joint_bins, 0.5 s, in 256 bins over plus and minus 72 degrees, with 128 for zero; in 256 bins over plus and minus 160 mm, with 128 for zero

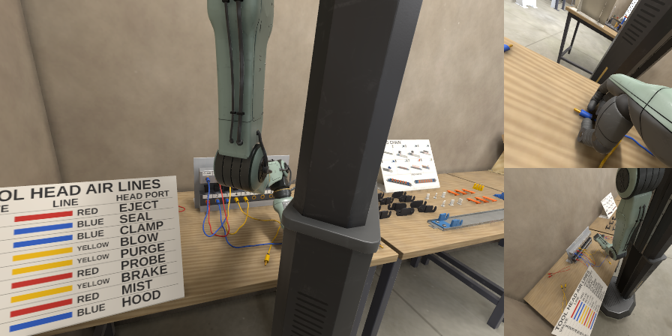R joints 85 -3 80 -26 -105 150, -7 -277 1, -12 -9 -99, -62 79 0, 9, tips 22 36 129, 24 76 131, 8 52 89, -13 49 80. Torso joints 830. Base. Camera -138 386 491, 41 -85 -32, -89 -45 6

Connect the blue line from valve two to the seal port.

128 128 126 128 129 129 2 128 132 127 128 124 128 128 128 128 128 128 128 128 128 128 128
